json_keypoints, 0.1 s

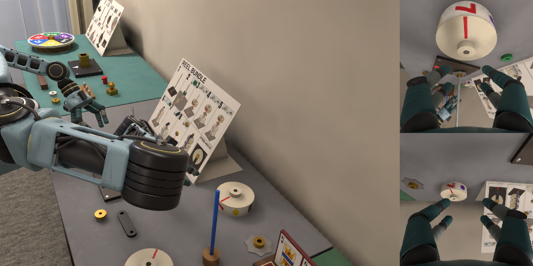R 451 -252 148, 67 -11 -74, 16 99 0, 55, tips 18 -36 131, 19 36 131, -19 35 131, -19 -35 131. L 409 170 103, 18 -66 -73, 96 26 0, 55, tips 18 35 131, 19 -36 131, -19 -35 131, -19 35 131. Base. Camera -70 -842 768, 59 61 -53, 74 -67 5
{"right": {"points": [371.1, -238.9, 236.1, 445.2, -289.1, 147.8, 457.2, -214.8, 147.7], "thumb": [18.3, -35.6, 131.1], "index": [18.6, 35.8, 130.7], "middle": [-18.6, 35.1, 131.1], "ring": [-18.6, -35.0, 131.0]}, "left": {"points": [387.3, 248.6, 190.6, 444.7, 179.7, 102.6, 372.7, 160.0, 102.7], "thumb": [18.3, 35.3, 131.2], "index": [18.6, -35.6, 131.2], "middle": [-18.6, -35.1, 131.0], "ring": [-18.6, 35.1, 131.1]}, "base": [0.0, 0.0, 0.000]}

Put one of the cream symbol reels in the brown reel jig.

{"right": {"points": [410.3, -285.3, 225.5, 486.5, -333.9, 138.1, 497.0, -259.4, 138.2], "thumb": [18.6, -35.8, 131.1], "index": [18.6, 35.6, 130.7], "middle": [-18.6, 34.7, 131.2], "ring": [-18.6, -34.5, 130.9]}, "left": {"points": [387.5, 248.8, 190.7, 444.9, 179.9, 102.6, 373.0, 160.2, 102.8], "thumb": [18.3, 36.0, 130.6], "index": [18.6, -36.2, 131.2], "middle": [-18.6, -35.3, 131.5], "ring": [-18.6, 35.2, 131.6]}, "base": [0.0, -0.1, 0.000]}
